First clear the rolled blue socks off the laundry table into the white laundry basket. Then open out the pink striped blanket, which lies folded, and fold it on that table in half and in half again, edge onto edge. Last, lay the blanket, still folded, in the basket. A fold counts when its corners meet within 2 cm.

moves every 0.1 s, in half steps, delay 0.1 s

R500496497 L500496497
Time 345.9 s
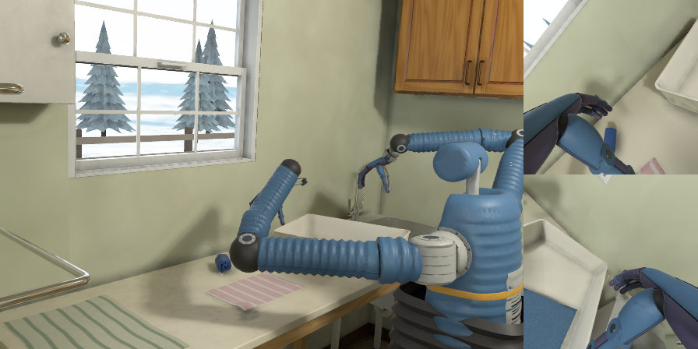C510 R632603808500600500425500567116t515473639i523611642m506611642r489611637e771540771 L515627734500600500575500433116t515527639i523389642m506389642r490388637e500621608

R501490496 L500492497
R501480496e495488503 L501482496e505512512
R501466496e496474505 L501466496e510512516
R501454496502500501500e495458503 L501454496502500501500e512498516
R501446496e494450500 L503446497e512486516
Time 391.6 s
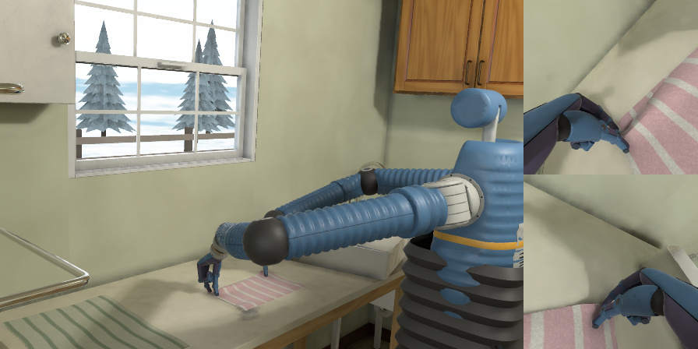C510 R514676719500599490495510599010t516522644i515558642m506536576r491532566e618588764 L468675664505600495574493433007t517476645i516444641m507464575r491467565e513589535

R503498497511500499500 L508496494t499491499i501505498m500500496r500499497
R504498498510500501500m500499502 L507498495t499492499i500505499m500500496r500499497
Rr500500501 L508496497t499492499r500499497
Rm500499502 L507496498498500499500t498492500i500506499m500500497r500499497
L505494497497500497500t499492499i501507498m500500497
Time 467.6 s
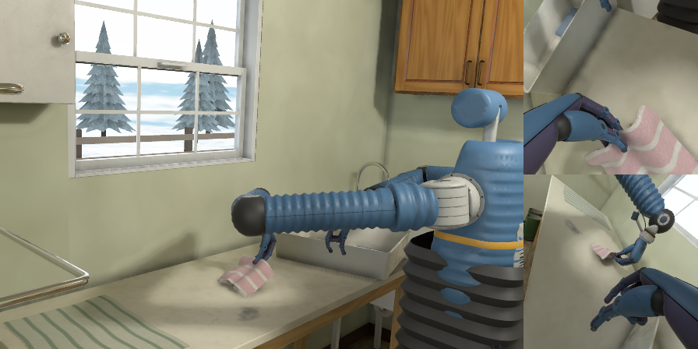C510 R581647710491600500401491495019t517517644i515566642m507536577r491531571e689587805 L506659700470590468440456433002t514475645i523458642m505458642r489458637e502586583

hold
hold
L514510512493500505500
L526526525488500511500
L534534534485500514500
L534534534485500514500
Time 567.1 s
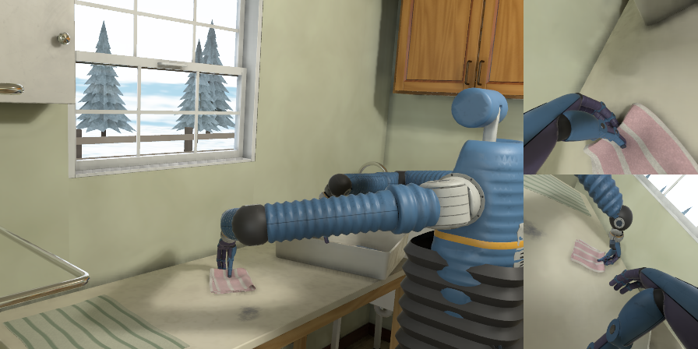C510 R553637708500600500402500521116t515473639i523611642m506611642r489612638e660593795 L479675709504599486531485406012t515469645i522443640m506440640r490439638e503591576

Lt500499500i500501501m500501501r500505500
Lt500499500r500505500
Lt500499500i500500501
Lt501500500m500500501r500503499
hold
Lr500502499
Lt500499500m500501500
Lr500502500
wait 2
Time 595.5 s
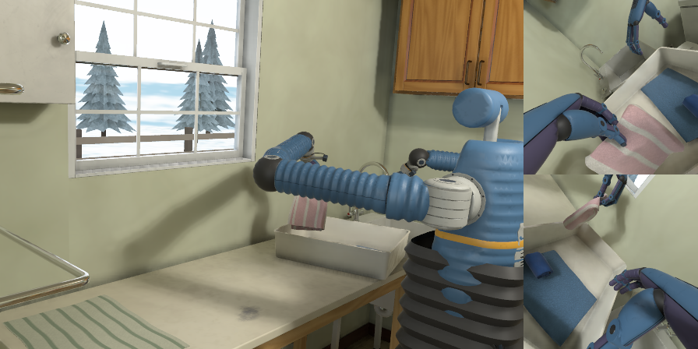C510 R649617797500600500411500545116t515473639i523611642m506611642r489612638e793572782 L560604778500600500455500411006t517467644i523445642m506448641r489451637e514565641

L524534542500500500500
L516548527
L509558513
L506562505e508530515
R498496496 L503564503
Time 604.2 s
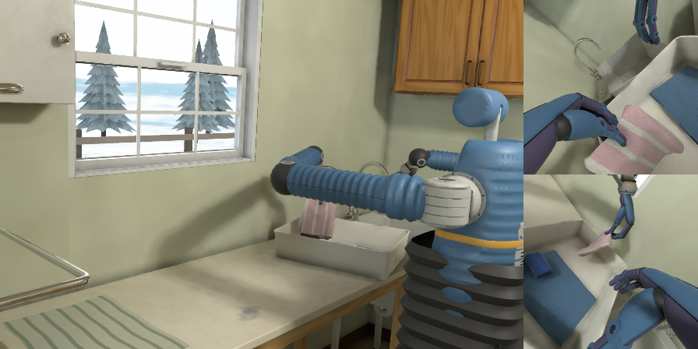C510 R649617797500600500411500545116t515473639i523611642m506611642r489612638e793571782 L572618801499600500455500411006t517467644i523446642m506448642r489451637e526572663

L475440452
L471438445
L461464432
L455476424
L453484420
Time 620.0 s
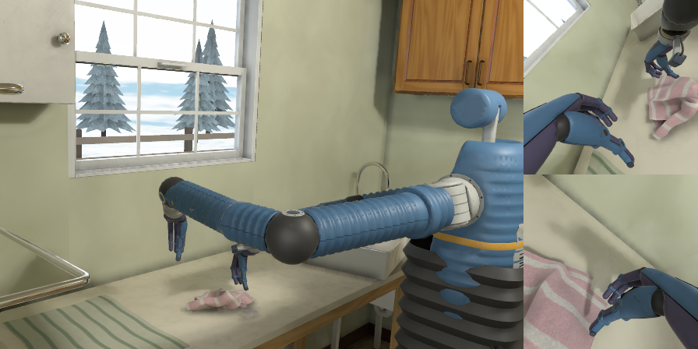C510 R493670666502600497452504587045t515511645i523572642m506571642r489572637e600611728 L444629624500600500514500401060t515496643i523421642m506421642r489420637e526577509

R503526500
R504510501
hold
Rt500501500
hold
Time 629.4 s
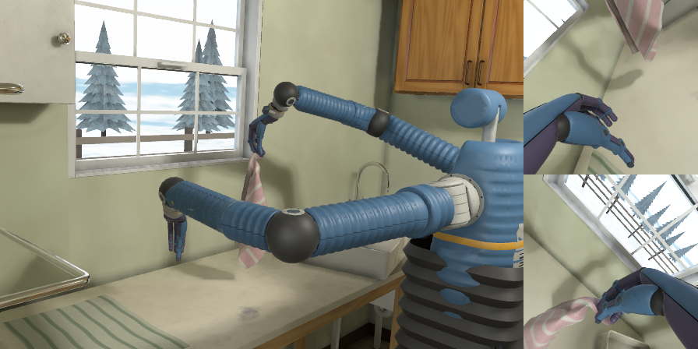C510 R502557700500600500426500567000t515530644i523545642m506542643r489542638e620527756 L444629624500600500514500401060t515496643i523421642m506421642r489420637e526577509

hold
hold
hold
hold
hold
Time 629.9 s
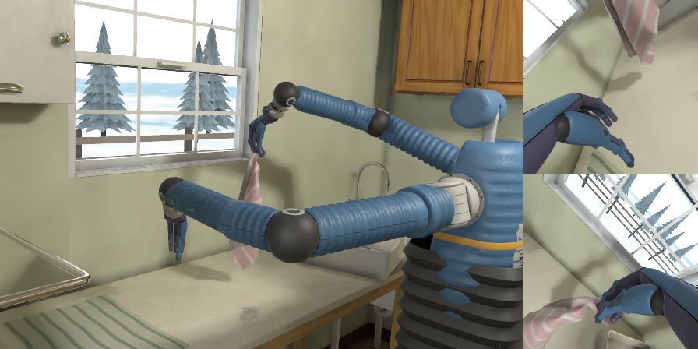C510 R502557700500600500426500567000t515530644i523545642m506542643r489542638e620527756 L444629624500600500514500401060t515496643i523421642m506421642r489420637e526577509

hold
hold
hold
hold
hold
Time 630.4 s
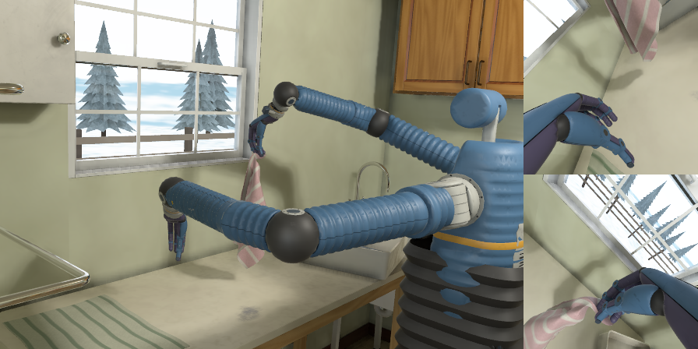C510 R502557700500600500426500567000t515530644i523545642m506542643r489542638e620527756 L444629624500600500514500401060t515496643i523421642m506421642r489420637e526577509

hold
hold
hold
hold
hold
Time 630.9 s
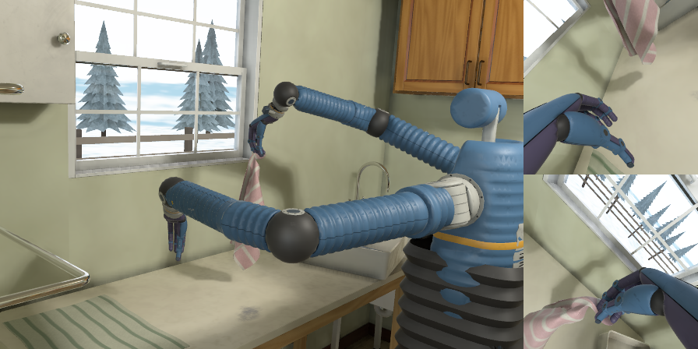C510 R502557700500600500426500567000t515530644i523545642m506542643r489542638e620527756 L444629624500600500514500401060t515496643i523421642m506421642r489420637e526577509

hold
hold
hold
hold
hold
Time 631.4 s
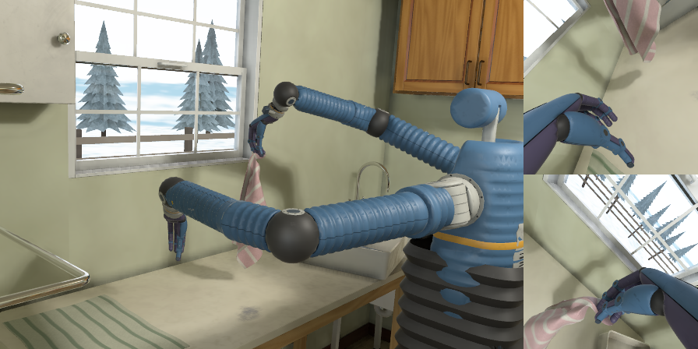C510 R502557700500600500426500567000t515530644i523545642m506542643r489542638e620527756 L444629624500600500514500401060t515496643i523421642m506421642r489420637e526577509

hold
hold
hold
hold
hold
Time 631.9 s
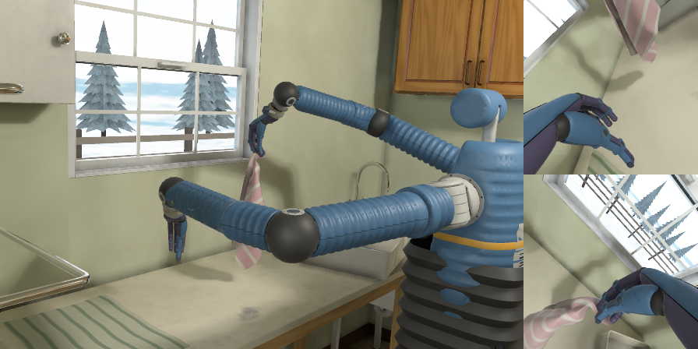C510 R502557700500600500426500567000t515530644i523545642m506542643r489542638e620527756 L444629624500600500514500401060t515496643i523421642m506421642r489420637e526577509

hold
hold
hold
hold
hold
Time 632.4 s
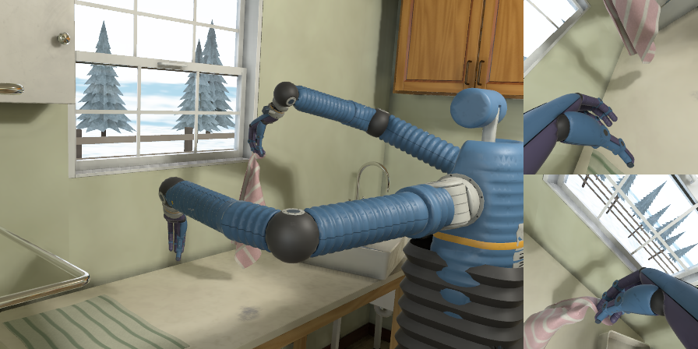C510 R502557700500600500426500567000t515530644i523545642m506542643r489542638e620527756 L444629624500600500514500401060t515496643i523421642m506421642r489420637e526577509

hold
hold
hold
hold
hold
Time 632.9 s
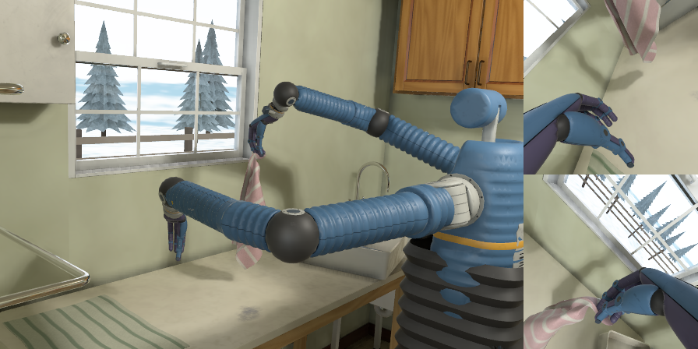C510 R502557700500600500426500567000t515530644i523545642m506542643r489542638e620527756 L444629624500600500514500401060t515496643i523421642m506421642r489420637e526577509

hold
hold
R505496504500494500500 L506496508501496496500t500498500i500502500m500502500r500502500
R503494508500488500500 L510494519504494490500t500497501m500501500
R502494513500484500500 L514494533509492484500t500490501i499506499m500503499
R503494515499482502500 L517494541512490476500t500499500i500501500m500501500
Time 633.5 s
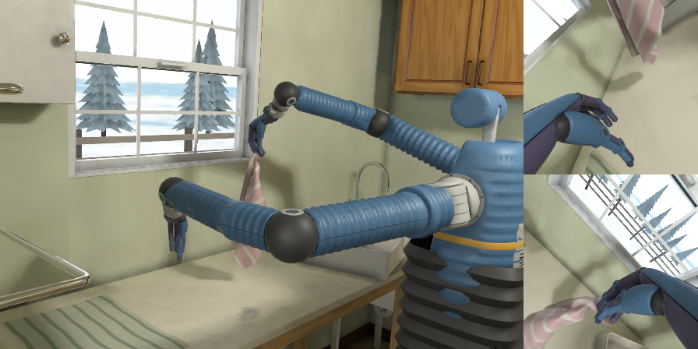C510 R502557701500600500423500564000t515530644i523545642m506542643r489542638e621528757 L445629626503600501516501401057t515494644i523422642m506422642r489422637e526577510

R504494517499478502500 L518496547514486472500m500501500
R503492518500476500500 L521496550515486471500t500505499
R503494518500472500500 L522496551515486471500
R503494521499470502500 L521496550515486471500e482512530
R502492525499468502500 L519496551515486471500t500501500e484510528
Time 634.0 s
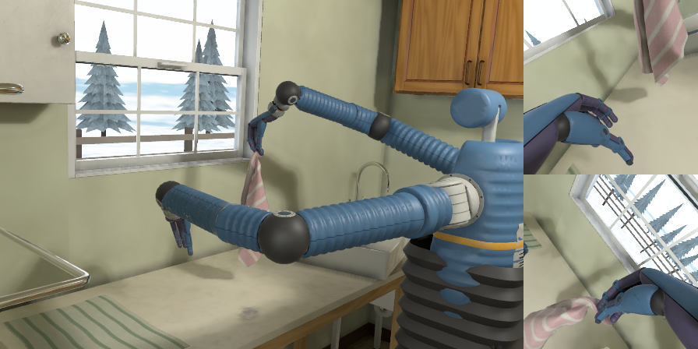C510 R501556705501600500412500547000t515530644i523545642m506542643r489542638e624531763 L451629639527595515529507404055t515493644i523424642m506423642r489422637e522580516

R501490527499464502500e505520515 L521496552515486471500
R501494527500464500500 L523498549515484471500
R502490525500464500500 L522498551516484469500
R503492524499462502500 L522498551516486469500
R502492528499462502500 L523500549515486471500
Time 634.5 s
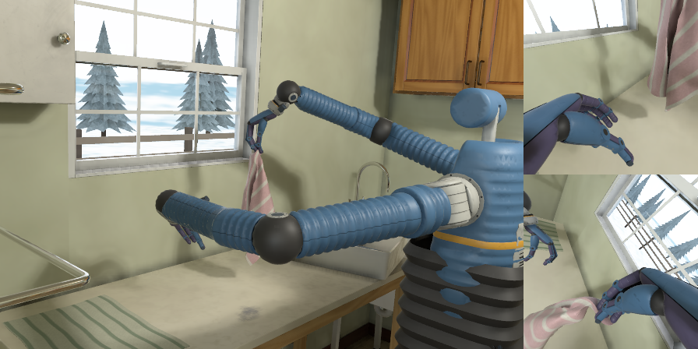C510 R500555712500600500401500516000t515530644i523545642m506542643r489542638e627536769 L456628653548582532544510411056t515494644i523424642m506423642r489422637e519583521

R502494528499464502500 L523498549515486471500
R502492525500464500500 L525500551515486471500
R502492523500466500500 L524500552515484471500
R502494523500468500500 L525500551515484471500
R501494520500472500500e490516494 L525498551516486469500
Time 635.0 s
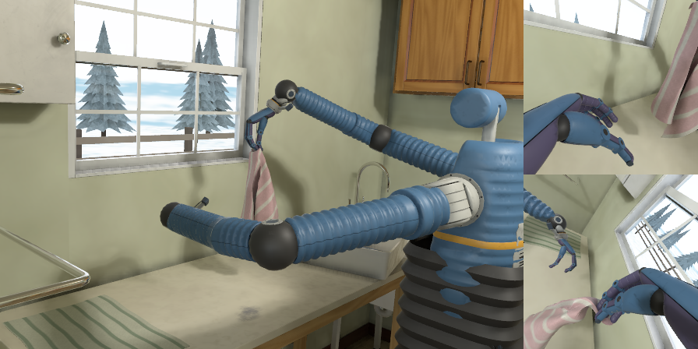C510 R500554719500600500401500483000t515530644i523545642m506542643r489542638e628544772 L462628668562561549557507418056t515494644i523424642m506423642r489422637e517588526

R503494518500476500500 L525500548515486471500
R503492515500478500500 L521500542511488475500e498536517
R504494514497480500500 L517496533509490481500e501538514
R504494511500484500500 L514498523506494487500e501536514
R504494511500486500500 L509498513505496491500e502528510
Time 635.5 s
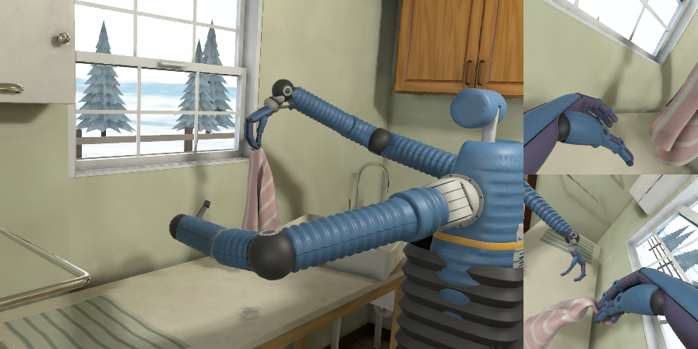C510 R499553723500600500408500461000t516530644i523545642m506542643r489542638e628547772 L468628680568539562567501426056t515494644i523424642m506423642r489422637e517595529

R503494505500488500500 L506496505e501518508
R503496505500492500500
R503496503500496500500
hold
hold
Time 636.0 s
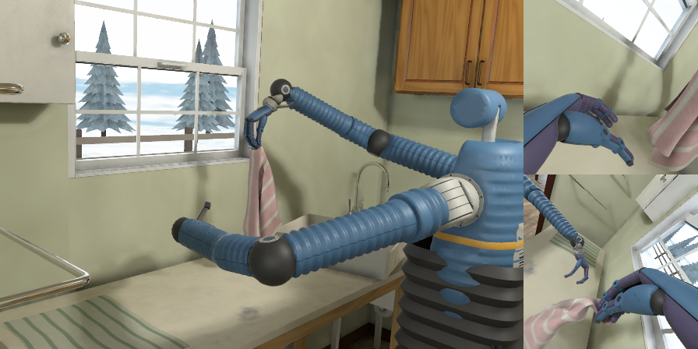C510 R499553725500600500412500453000t516530644i523545642m506543643r489542638e627548772 L469628682568534564568500427056t515494644i523424642m506423642r489422637e517598530

hold
hold
hold
hold
hold
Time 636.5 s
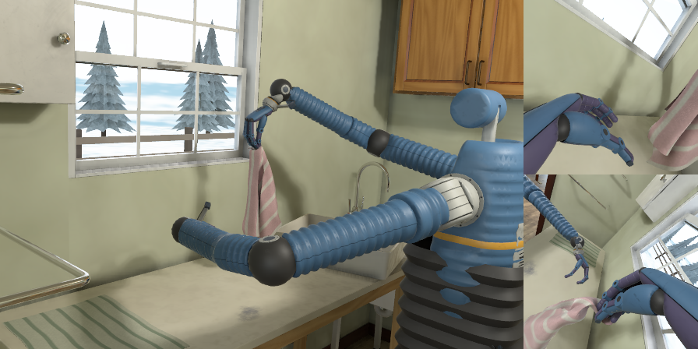C510 R499553725500600500412500453000t516530644i523545642m506543643r489542638e627548772 L469628682568534564568500427056t515494644i523424642m506423642r489422637e517598530

hold
hold
R503496500500494500500
R500496500500488500500
R497498500500484500500
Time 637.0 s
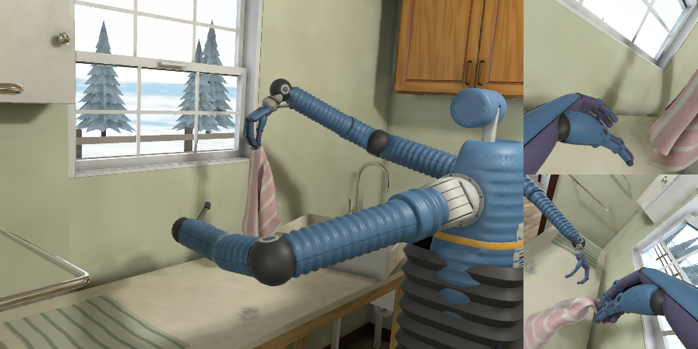C510 R499553725500600500413500451000t516530644i523545642m506543643r489542638e626549772 L469628682568535564568500427056t515494644i523424642m506423642r489422637e517598530

R494496500500482500500
R496496499500480500500
R494496498500480500500
R493496499500476500500
R493494499500474500500
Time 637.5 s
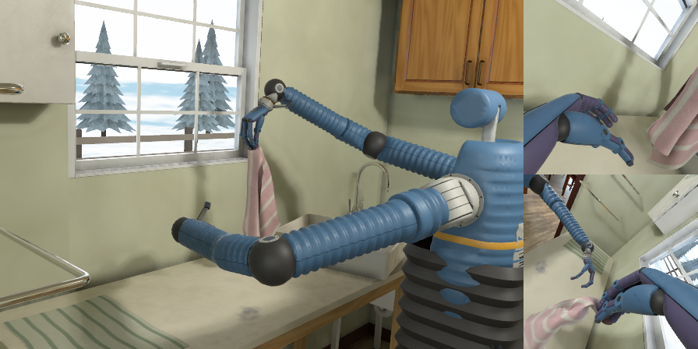C510 R496553725500600500423500436000t516530644i523545642m506543643r489542638e622550768 L468628682568534564568500427056t515494644i523424642m506423642r489422637e517598530

R490496499500472500500
R490496499500470500500
R491496498500470500500
R491496498500470500500e467486453
R491498498500472500500i498492497e470478453
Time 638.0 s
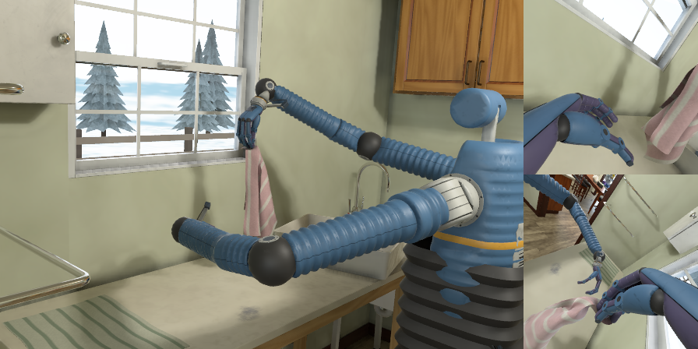C510 R493553724500600500443500418000t516530644i523545642m506543643r489542638e615551760 L468628682568534564568500427056t515494644i523424642m506423642r489422637e517598530

R492496501502474501500e474470454
R494494500502476501500e472468452
R494494500500478500500e475468449
R496496499500480500500t500515499
R497496500500482500500e469482447
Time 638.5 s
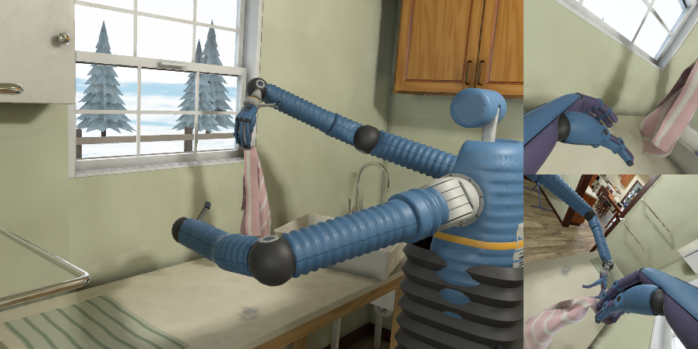C510 R490553724500600500463500407000t515530644i524544643m506543643r489542638e611544752 L469628682568535564568500427056t515494644i523424642m506423642r489422637e517598530

R498496499500486500500
R498496499500488500500i497492496e477482451
R501498498500488500500
R503494500502490501500
hold
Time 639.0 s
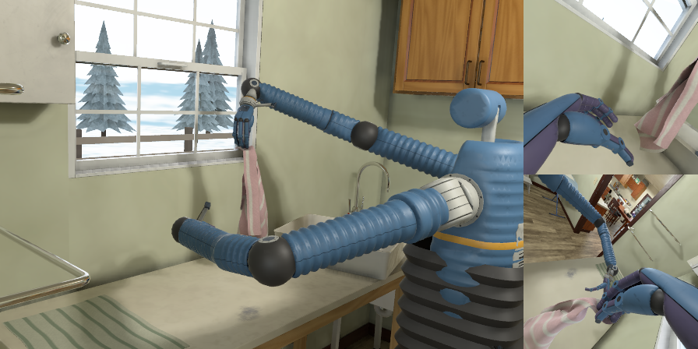C510 R488553724500600500475500403000t515530644i523544643m506543643r489542638e607539744 L468628682568534564568500427056t515494644i523424642m506423642r489422637e517598530

hold
hold
Rt502513499i498491496
hold
hold
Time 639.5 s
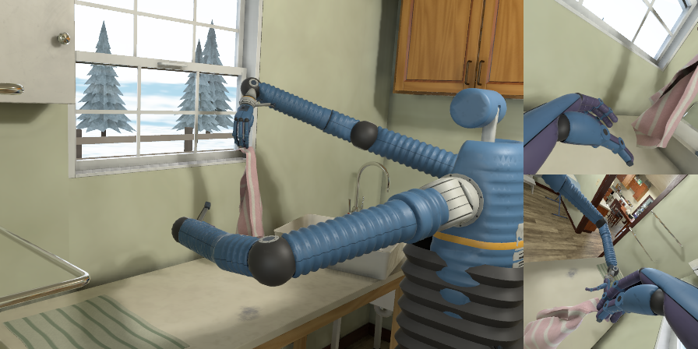C510 R488553724500600500476500403000t514533644i524544643m506540642r489542638e606539743 L469628682568535564568500427056t515494644i523424642m506423642r489422637e517598530

hold
R507496498t501513499
hold
hold
hold
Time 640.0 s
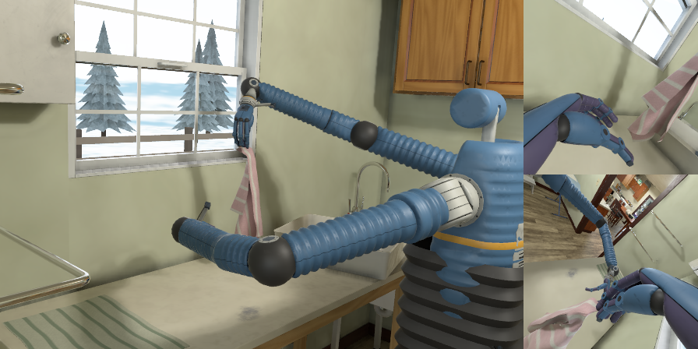C510 R488553724500600500476500403000t514533644i524543642m506540642r489542638e606539743 L468628682568534564568500427056t515494644i523424642m506423642r489422637e517598530

hold
hold
hold
hold
hold
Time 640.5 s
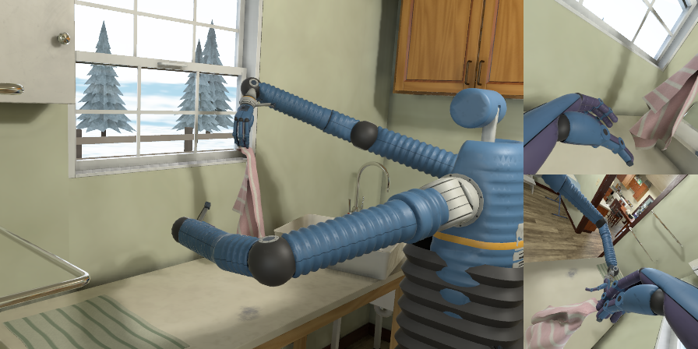C510 R488553724500600500476500403000t514533644i524543642m506540642r489542638e606539743 L468628682568534564568500427056t515494644i523424642m506423642r489422637e517598530

hold
hold
hold
hold
hold
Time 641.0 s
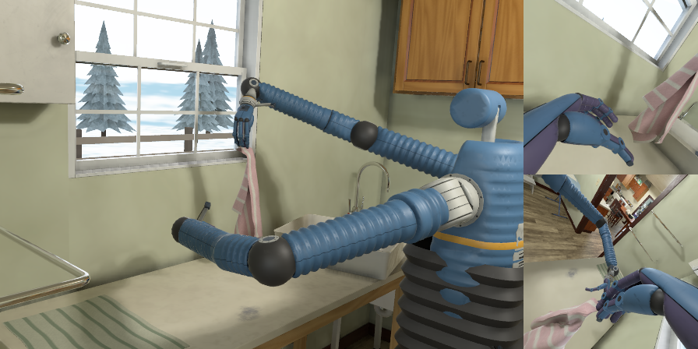C510 R488553724500600500476500403000t514533644i524543642m506540642r489542638e606539743 L468628682568534564568500427056t515494644i523424642m506423642r489422637e517598530

hold
hold
hold
hold
hold
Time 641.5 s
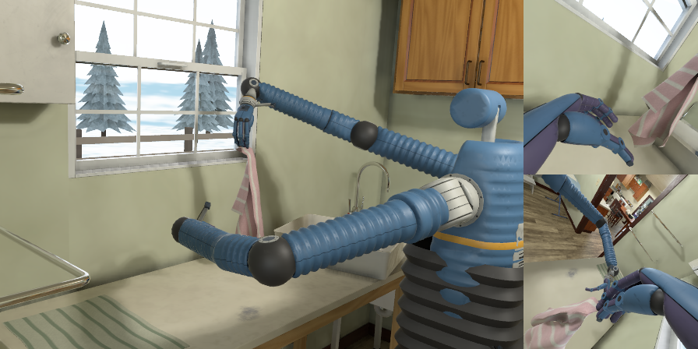C510 R488553724500600500476500403000t514533644i524543642m506540642r489542638e606539743 L468628682568534564568500427056t515494644i523424642m506423642r489422637e517598530

hold
hold
hold
hold
hold
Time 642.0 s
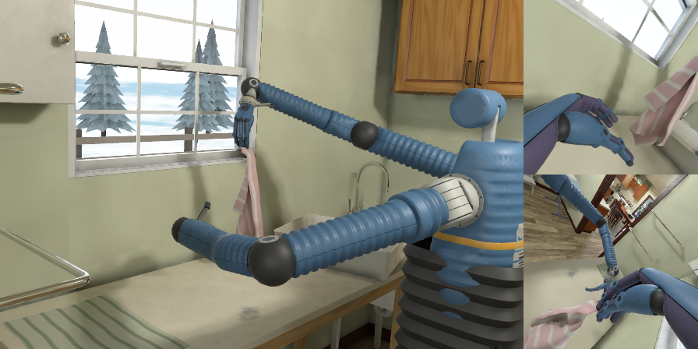C510 R488553724500600500476500403000t514533644i524543642m506540642r489542638e606539743 L468628682568534564568500427056t515494644i523424642m506423642r489422637e517598530

hold
hold
hold
hold
hold
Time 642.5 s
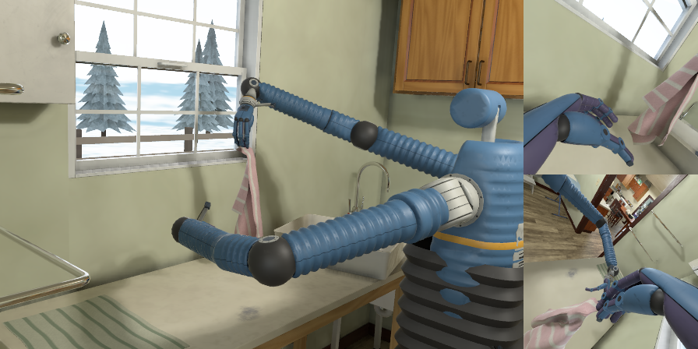C510 R488553724500600500476500403000t514533644i524543642m506540642r489542638e606539743 L468628682568534564568500427056t515494644i523424642m506423642r489422637e517598530

hold
hold
hold
hold
hold
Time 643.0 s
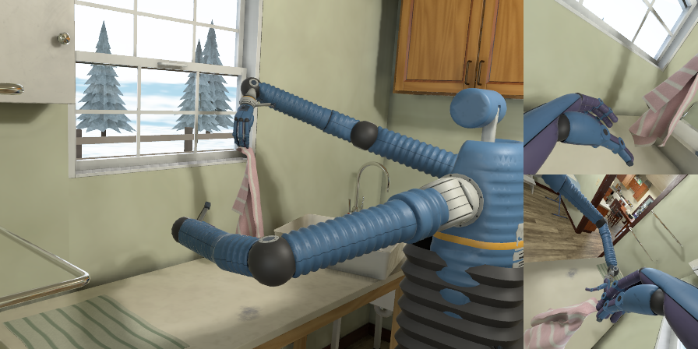C510 R488553724500600500476500403000t514533644i524543642m506540642r489542638e606539743 L468628682568534564568500427056t515494644i523424642m506423642r489422637e517598530

hold
hold
hold
hold
hold
